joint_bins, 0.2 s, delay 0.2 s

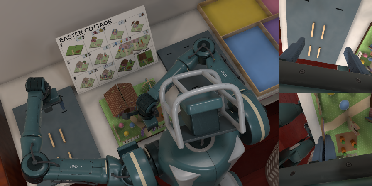R joints 92 0 -100 110 -91 80 20, 275 72 99, -1 -1 -100, 100 1 -1, 3. L joints 127 68 -125 93 -77 89 21, 450 419 216, 0 0 -100, 1 -100 0, 90. Torso joints 379. Base. Camera -334 317 1614, 45 -16 -88, -41 -91 -4

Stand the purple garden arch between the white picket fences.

128 128 128 128 128 128 128 0 128 128 128 128 128 128 128 208 128 128 128 128
